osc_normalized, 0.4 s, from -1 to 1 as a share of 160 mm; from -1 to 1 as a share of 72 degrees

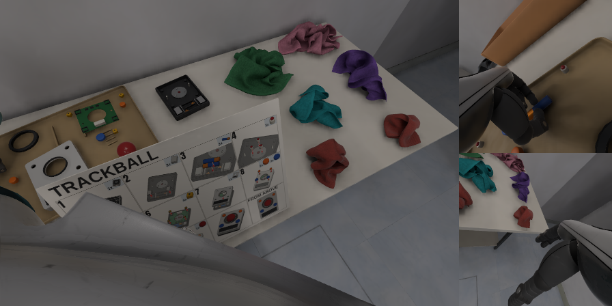R 392 -410 189, 0 0 -100, 100 0 0, 96, tips 15 -12 123, 21 106 124, 4 106 125. L 119 728 6, -7 3 -100, 91 -41 -7, 3, tips 18 -33 107, 18 -57 108, 7 -44 69. Base. Head 20 60. Camera 123 23 568, 47 17 -87, 34 -94 0

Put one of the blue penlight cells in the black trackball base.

[0.000, 0.000, 0.000, 0.000, 0.000, 0.000, -1.00, 0.000, 0.000, 0.000, 0.000, 0.000, 0.000, 0.000, 0.000, 0.000, 0.056, -0.057, 0.146, -0.010, -0.003, -0.028, 1.00, 0.000, 0.000, 0.000, 0.000, 0.000, 0.000, 0.000, 0.000, -0.020, 0.000, 0.000, 0.000, 0.000, 0.000]
